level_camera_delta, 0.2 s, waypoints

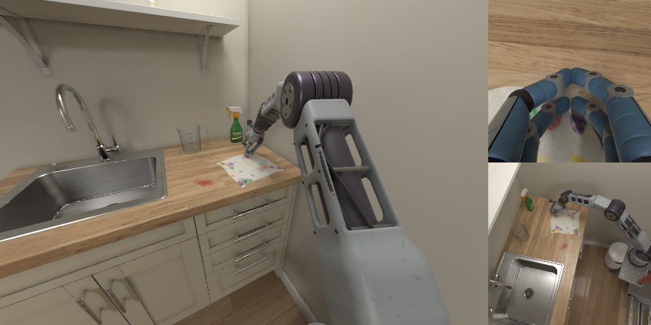R 23 350 825, -31 83 46, 83 0 55, 0, tips 18 -2 147, 18 7 149, -18 8 148, -18 -6 148. Base. Head -14 28. Camera 1294, 0 47 88, 100 0 0

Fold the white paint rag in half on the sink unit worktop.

R466445484501501500500t500529480i500457468m500459470r500541470 B500501500 E500500
